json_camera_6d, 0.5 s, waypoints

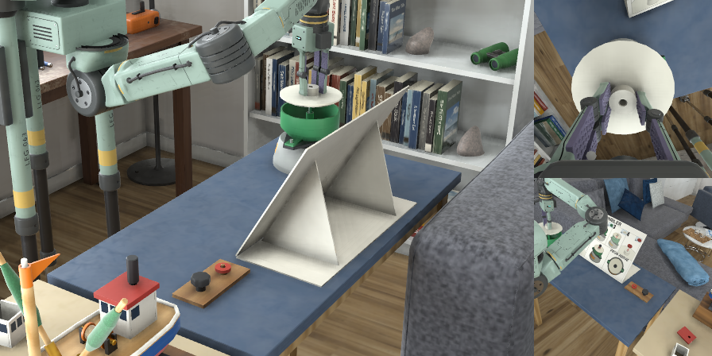R 103 -214 2065, -1 91 42, -79 25 -56, 34. Base. Camera 862, 1 -91 -42
{"arm": {"position": [0.103, -0.214, 2.065], "rotation": [0.612, 0.339, -0.714, -0.791, 0.247, -0.560], "gripper": 0.034}, "base": [0.000, 0.000, 0.000]}

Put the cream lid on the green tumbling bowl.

{"arm": {"position": [0.102, -0.202, 2.070], "rotation": [0.610, 0.343, -0.714, -0.792, 0.245, -0.559], "gripper": 0.000}, "base": [0.000, 0.000, 0.000]}
